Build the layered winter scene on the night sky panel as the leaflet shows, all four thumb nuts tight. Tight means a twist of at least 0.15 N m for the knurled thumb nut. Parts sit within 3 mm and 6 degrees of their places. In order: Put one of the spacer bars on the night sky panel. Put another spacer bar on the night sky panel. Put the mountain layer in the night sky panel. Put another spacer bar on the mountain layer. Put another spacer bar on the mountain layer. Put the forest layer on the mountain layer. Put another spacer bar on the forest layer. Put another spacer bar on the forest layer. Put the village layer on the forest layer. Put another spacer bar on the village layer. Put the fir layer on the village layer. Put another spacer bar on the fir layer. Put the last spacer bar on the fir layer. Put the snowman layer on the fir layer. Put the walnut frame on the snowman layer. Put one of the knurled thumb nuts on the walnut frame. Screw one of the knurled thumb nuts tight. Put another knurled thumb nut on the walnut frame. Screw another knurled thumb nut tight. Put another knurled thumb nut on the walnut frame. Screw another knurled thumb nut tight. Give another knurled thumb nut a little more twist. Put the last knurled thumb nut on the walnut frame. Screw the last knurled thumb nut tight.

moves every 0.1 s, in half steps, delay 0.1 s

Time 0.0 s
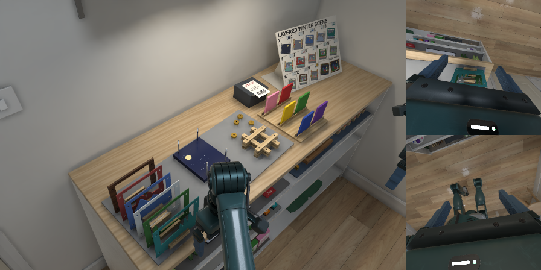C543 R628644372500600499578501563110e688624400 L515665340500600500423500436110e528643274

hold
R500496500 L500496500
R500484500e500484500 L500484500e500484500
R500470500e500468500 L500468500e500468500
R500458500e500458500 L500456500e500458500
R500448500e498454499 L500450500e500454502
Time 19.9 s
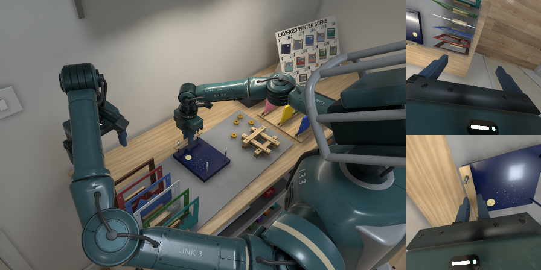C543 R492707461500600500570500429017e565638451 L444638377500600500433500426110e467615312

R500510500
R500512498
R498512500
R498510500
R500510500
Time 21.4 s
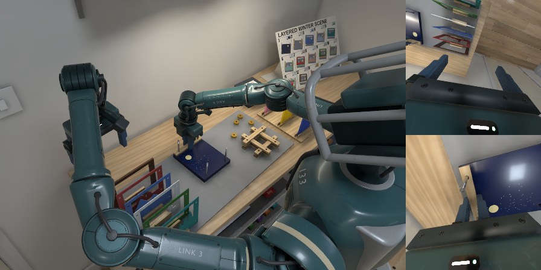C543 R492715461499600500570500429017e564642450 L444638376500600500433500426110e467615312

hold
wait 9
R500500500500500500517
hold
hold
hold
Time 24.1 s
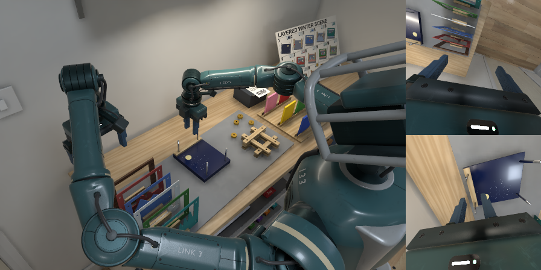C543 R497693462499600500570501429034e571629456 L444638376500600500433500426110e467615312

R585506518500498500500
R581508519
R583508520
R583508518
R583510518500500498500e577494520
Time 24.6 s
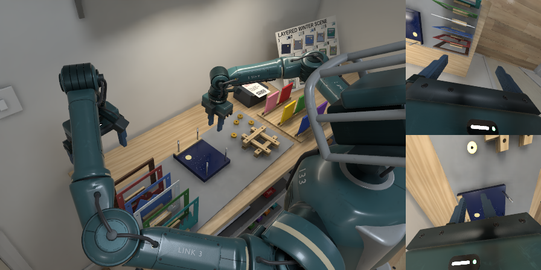C543 R520694467499600501571501429034e594627468 L444638377500600500433500426110e467615312

R583508518e576494514
R581506519
R581506519
R581508519
R581518517
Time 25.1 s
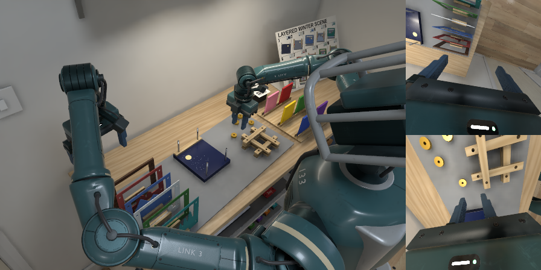C543 R543696473499600501571501430034e617626472 L444638377500600500433500426110e467615312

R574528515500498498500
R548548511
R524562506
R509554504
R502534500
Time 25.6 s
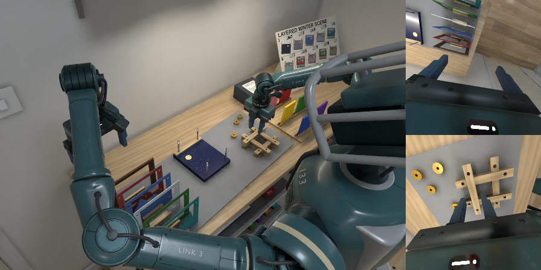C543 R558706476500600500572500430034e631631472 L444638377500600500433500426110e467615312

R500520498e496500501
R498514500e496498501
Re498500500
R500502500
R500500500500500500495
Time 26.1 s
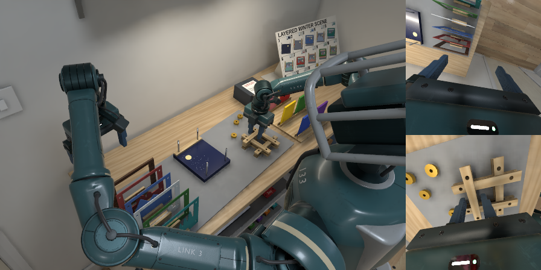C543 R559712476500600500572500430034e629633472 L444638377500600500433500426110e467615312

hold
hold
R500500500500500500495
hold
R500500500500500500495
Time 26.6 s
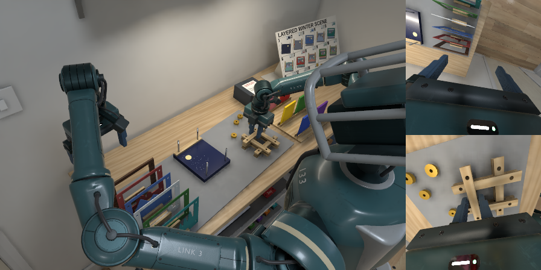C543 R559712476500600500572500430024e629633472 L444638377500600500433500426110e467615312

hold
R500500500500500500495
hold
hold
hold
R500500500500500500495
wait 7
R500484500
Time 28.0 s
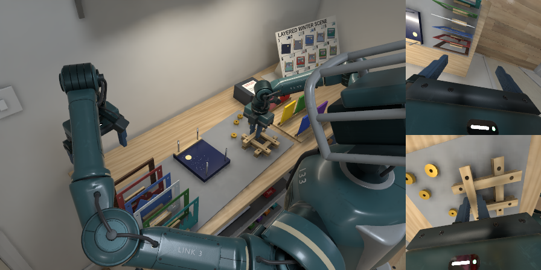C543 R559712476500600500572500430017e629633472 L444638377500600500433500426110e467615312

R500464498
R492446492
R483438484
R467446467500500500500
R453458452e457476502
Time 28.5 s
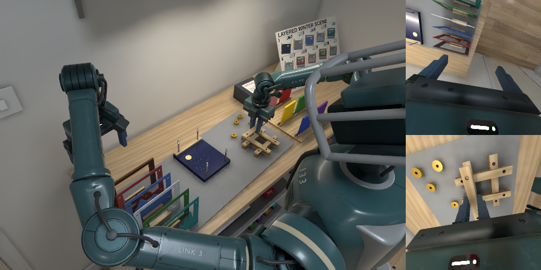C543 R557701474500600500572501430017e630629472 L444638377500600500433500426110e467615312

R445468446e447476501
R445476444500502500500e442480500
R444486440
R442494440
R440500441
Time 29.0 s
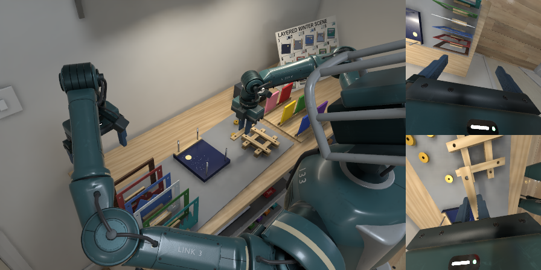C543 R542693459500600501571501429017e615624472 L444638377500600500433500426110e467615312

R440500441
R442502440
R442502440e431494480
R444502442e432494476
R450504449e438500476
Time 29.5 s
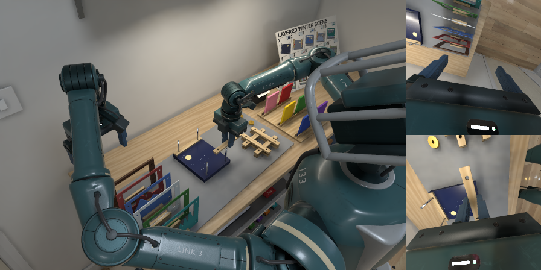C543 R526694443500600501571500429017e595623468 L444638377500600500433500426110e467615312

R467512465
R486520485
R497518497
R498512499
R498506499
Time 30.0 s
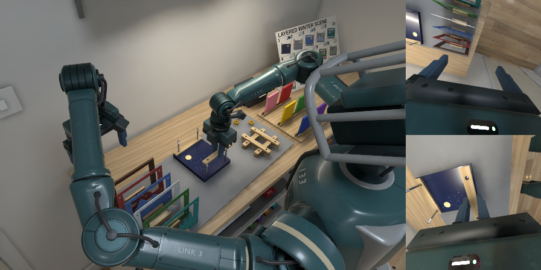C543 R519697435500600501571500429017e586625464 L444638377500600500433500426110e467615312

hold
hold
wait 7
R500502500498502500500
R502504500
R502508500
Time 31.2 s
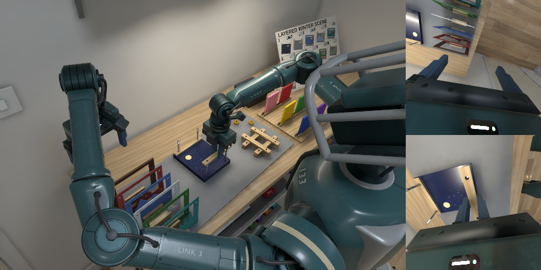C543 R518698435500600500570500429017e585625464 L444638377500600500433500426110e467615312

R500510500
R500512500
R500512500
R500512500
R500510500
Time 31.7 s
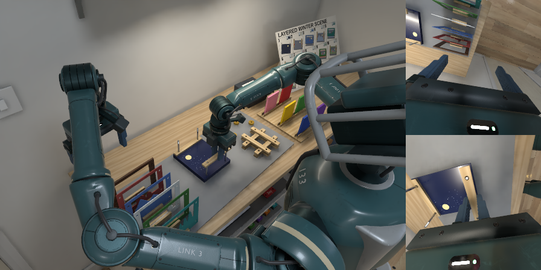C543 R518700435499600500570500429017e585627464 L444638377500600500433500426110e467615312

R500510500
R500512500
R500512500
R500510500
R500510500
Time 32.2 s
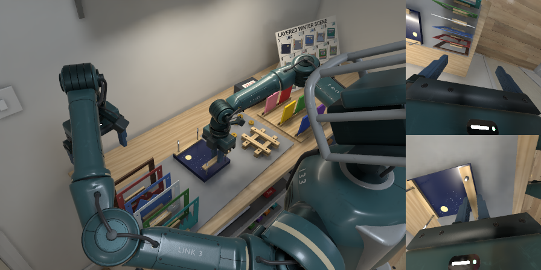C543 R518704434500600500570500429017e585628464 L444638377500600500433500426110e467615312

R500512500
R500512500
R500512500
R500510500
R500510500
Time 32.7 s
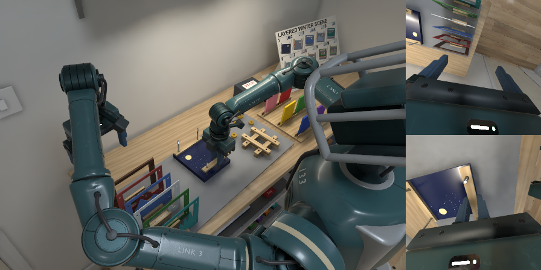C543 R518707434500600500570500429017e584630464 L444638377500600500433500426110e467615312

R500512500
R500512500
R500510500
R500510500
R500512500
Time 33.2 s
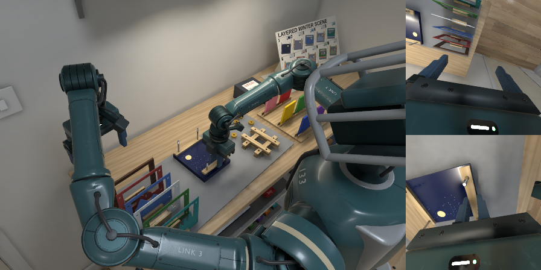C543 R518710434499600500570500429017e584632464 L444638377500600500433500426110e467615312

R500512500
R500510500
R500510500
R500512500
R500512500
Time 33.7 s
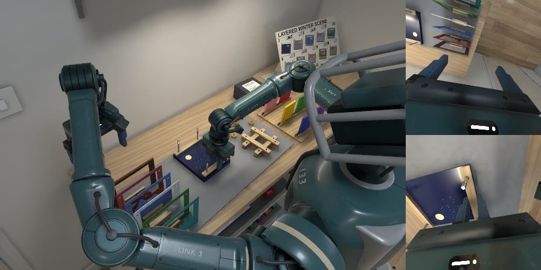C543 R518713435500600500570500429017e583633464 L444638377500600500433500426110e467615312

R500510500
hold
hold
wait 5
R500502500500500500517
hold
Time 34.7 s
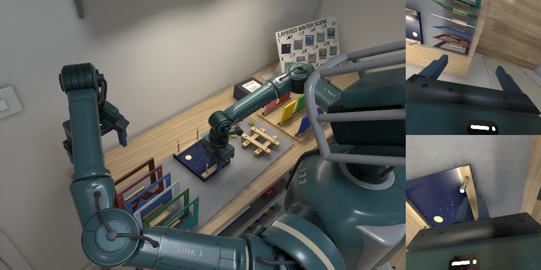C543 R518715435499600500570500429017e583634464 L444638377500600500433500426110e467615312

hold
hold
hold
hold
R499486502
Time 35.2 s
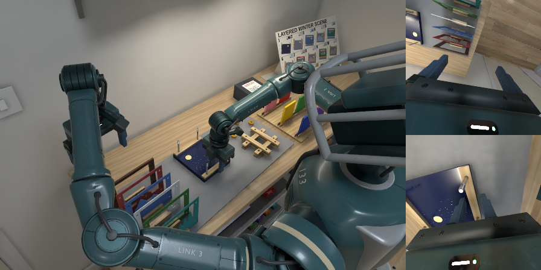C543 R519715434500600500570500429034e583634464 L444638377500600500433500426110e467615312

R499466502
R500446500
R500432500e508458500
R500420502500498500500
R505424503500494500500
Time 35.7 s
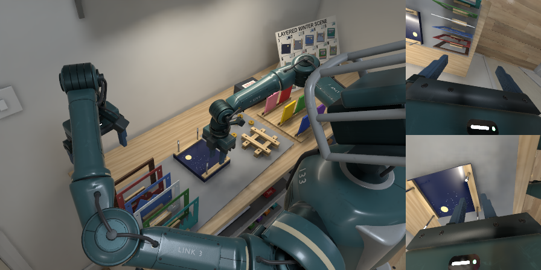C543 R518701435499600500570500429034e585628464 L444638377500600500433500426110e467615312

R515448509500484500500
R523478517500474500500
R526496522500470498500
R528502522500470500500
R528506520500470500500
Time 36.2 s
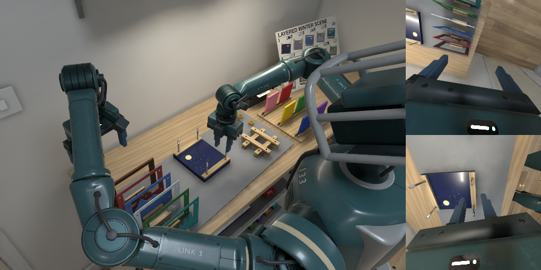C543 R524692439499600500583500445034e591623466 L444638377500600500433500426110e467615312

R528506520500468500500
R528506522500468500500
R528504522500468500500
R528504522502470500500
R528504520502470500500
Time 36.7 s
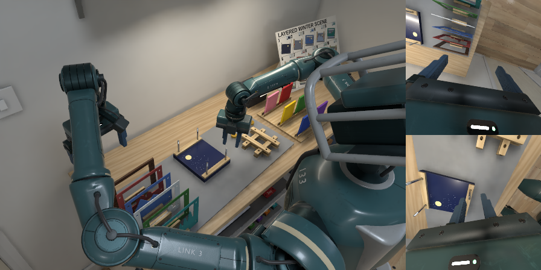C543 R532693445499600500596501472034e601625470 L444638377500600500433500426110e467615312

R528504520500468498500
R528504522500468498500
R528504522500470500500
R528504520500470500500
R528506520500468500500e532498502
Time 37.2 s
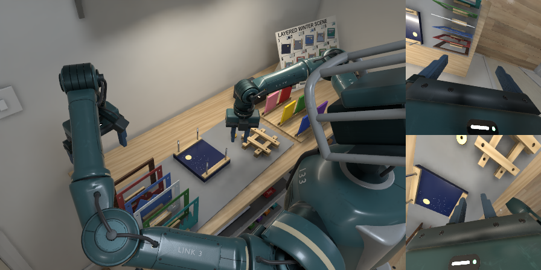C543 R539695451499600500600501502034e609626471 L444638377500600500433500426110e467615312

R528506522500468500500
R526502522500470500500
R528502520500470500500
R528504520500470500500
R526504522502470500500
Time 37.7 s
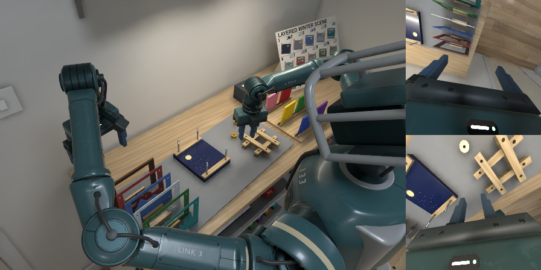C543 R547696456499600499595501532034e619627472 L444638377500600500433500426110e467615312

R526504522502468500500
R528504520500468498500
R528504520500470498500
R528506522500470500500
R526520520500470500500
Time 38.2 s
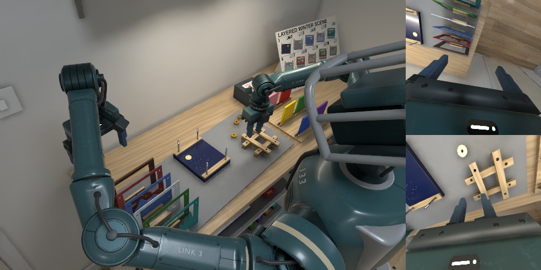C543 R555697462500600500581501559034e627629472 L444638377500600500433500426110e467615312

R523538519500472500500
R515556511500484500500
R505566505500494500500e492516502
R502554500
R500532500
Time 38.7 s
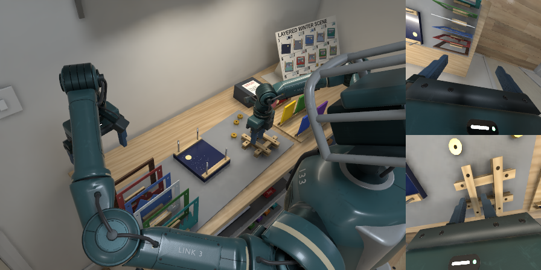C543 R559710466500600499570501571034e631633472 L444638377500600500433500426110e467615312

R500520500
R500512500
R500506500
hold
hold
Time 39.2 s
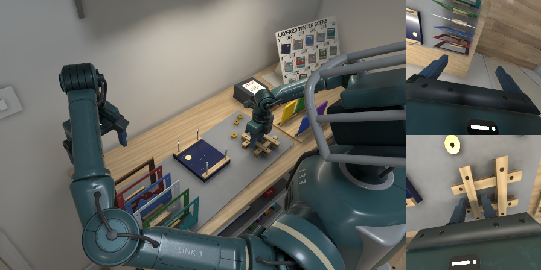C543 R559714466500600499570501571034e629635472 L444638377500600500433500426110e467615312

R500500500500500500495
hold
R500500500500500500495
hold
R500500500500500500495
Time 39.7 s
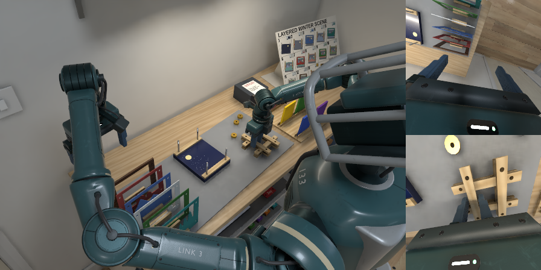C543 R559714466500600499570501571024e629635472 L444638377500600500433500426110e467615312

hold
R500500500500500500495
hold
hold
hold
R500500500500500500495
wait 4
L500506498499496496496
L500512494500490492489e500498492
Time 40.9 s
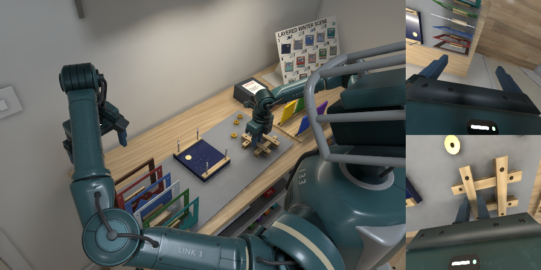C543 R559714466500600499570501571017e629635472 L444638377500600500433500426110e467615312

L500520490501484487500e500496485
L497526488500480484460e500498485
L497528488501478479460e499500488
L498528490501476479460e499504488
L497530488501476479460e497510488
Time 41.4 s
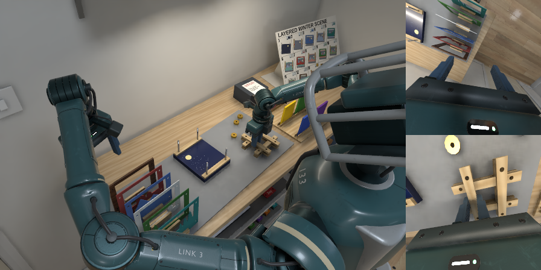C543 R559714466500600499570501571017e629634472 L443644374513599501445509417081e467615309

L497532488501476479460
L497532486499476480461
L497530488499476480500
L497528488501476479500
L497528488501476479500
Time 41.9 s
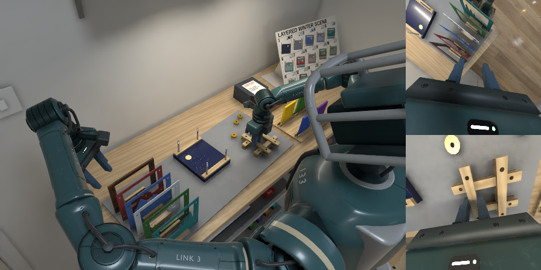C543 R559714466500600499570501571017e629634472 L443652371532595507469517406036e466620307

L498528490501476479500
L498528490500476482500
L495530489500476482500
L495530489501476479500
L495528489501476479500
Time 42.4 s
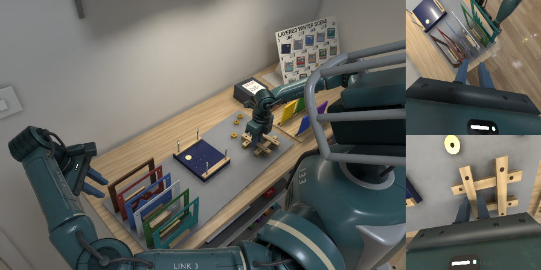C543 R559714466500600499570501571017e629634472 L442660368547587517495521402024e465626303

L496526491501476479500
L496528491501476479500
L496530491499476480500
L496530493499476480500
L499530494501476479500
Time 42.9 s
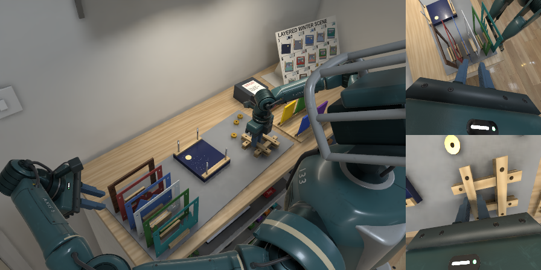C543 R559714466500600499570501571017e629634472 L440668365558576529523520405024e465632299

L501536496501476479500
L502540500499476480500
L505546505499476480500
L509550510501476481500
L511554512501476481500
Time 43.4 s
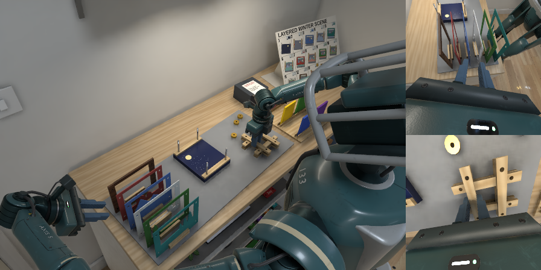C543 R559714466500600499570501571017e629634472 L441679365564564544547512413024e465639295

L514556513501476479500
L514554515501476479500
L512550514500478482500
L507540511499484488500
L506530509500488490500
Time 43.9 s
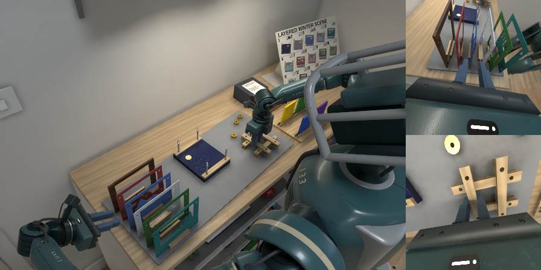C543 R559714466500600499570501571017e629634472 L444694368563551558567502426024e467647291

hold
L500504500
L500500500
hold
L500500500500498500500
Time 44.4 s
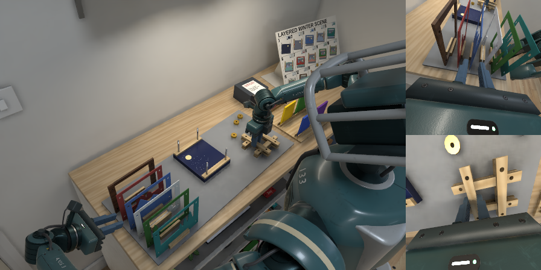C543 R559714466500600499570501571017e629634472 L445698369562548562571499429024e467649291

hold
L500500498500500500500
hold
hold
L505502505
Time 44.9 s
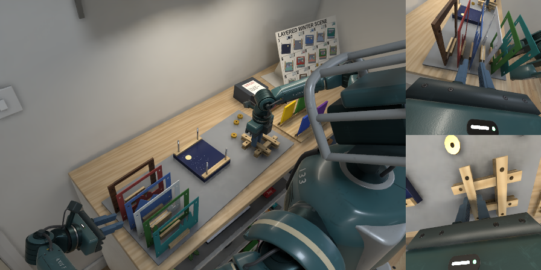C543 R559714466500600499570501571017e629634472 L445698369562548562571499430024e468649290

L511506512
L517510516
L519514520502500501500
L521516519
L521514519
